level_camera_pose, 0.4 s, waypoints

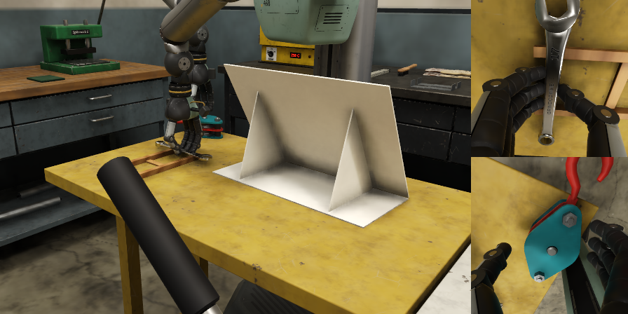R -117 324 1424, 0 100 0, 25 0 97, 99, tips 0 -59 145, 23 58 147, 0 58 147, -23 58 147. L -142 380 1199, 1 100 1, -67 2 -74, 13, tips 0 18 145, 23 -13 146, 0 -13 146, -23 -12 146. Base. Camera 1263, 0 32 95, 100 0 0
R471581606500600500525500597099t500500500i500500500m500500500r500500500 L465595550501600501433502426013t500500500i500500500m500500500r500500500 B500500500

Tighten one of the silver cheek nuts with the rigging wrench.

R471583606500600500525500597100 L464593550501600501433502426000t500485494i500510497m500508497r500508497
